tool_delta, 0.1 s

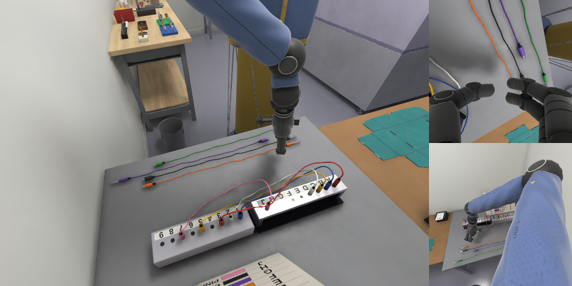R 230 558 511, 20 96 19, 23 -24 94, 20, tips 0 -22 159, 15 21 160, -15 21 160. Base. Camera 652, -4 73 68, 100 5 0

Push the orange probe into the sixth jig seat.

R489521516500506471499t500500500i500500500m500500500 B500500500
